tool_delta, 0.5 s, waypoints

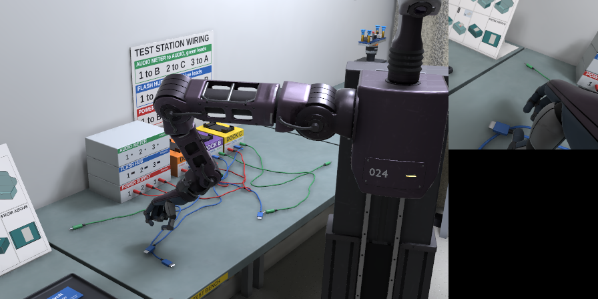R -171 737 1298, -25 89 -38, -84 0 54, 16, tips 14 19 90, 14 57 91, 5 37 62, -9 34 55, -18 33 49. Base. Camera 1642, 0 37 93, 100 -1 0

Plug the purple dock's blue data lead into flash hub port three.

R492504520506499488498t501502501i500501501m500500501r500500501l500500501 B500500500
